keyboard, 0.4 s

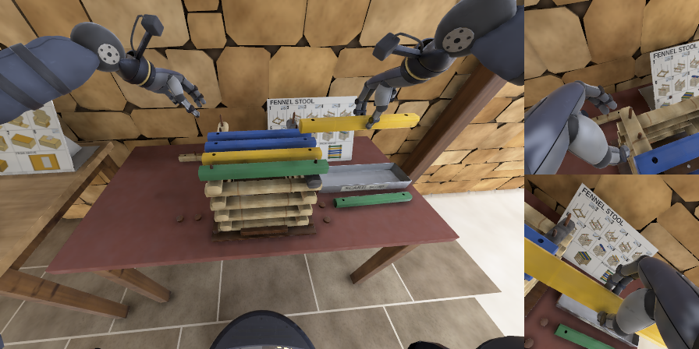R 269 220 425, 0 100 1, -8 -1 100, 28, tips 15 24 125, 24 67 125, 6 67 126, -10 43 56, -22 42 51. L -188 221 499, 53 85 4, 8 0 -100, 58, tips 15 -11 124, 24 -83 125, 6 -83 125, -10 -40 66, -21 -40 60. Base. Head -1 45. Camera 569, 0 71 71, 100 0 0

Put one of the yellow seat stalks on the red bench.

R> d93 f1 s32 x15
